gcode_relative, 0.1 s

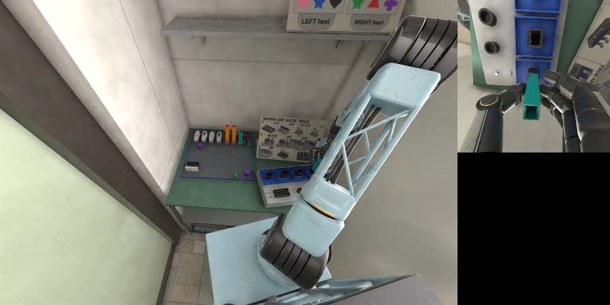R 450 -455 171, -2 -2 -100, 100 -9 -2, 17, tips 0 -23 177, 30 27 178, 0 17 178, -30 27 178. Base. Camera 15 186 951, 62 -14 -77, -22 -98 0

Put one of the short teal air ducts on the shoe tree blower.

G91 G1 X0.1 Y0.1 Z-2.6 A0.0 B0.0 C0.0 S2.2
